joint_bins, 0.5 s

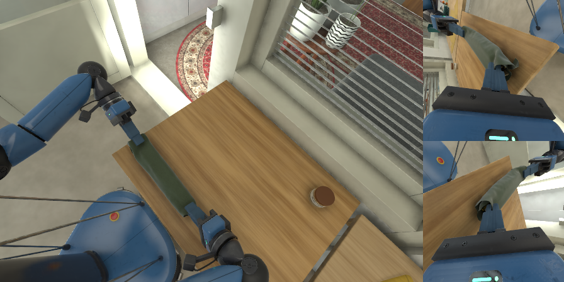R joints 22 -10 102 56 -109 1, 352 -136 61, 0 84 -54, 21 53 82, 2. L joints 21 -10 102 56 -109 2, 351 132 62, 0 -84 -54, -20 53 -82, 3. Torso joints 688. Base. Camera 293 -200 679, 35 27 -90, 76 -65 9

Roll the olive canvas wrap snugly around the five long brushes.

128 130 120 127 130 116 8 128 128 122 127 131 117 3 128 128 128 128
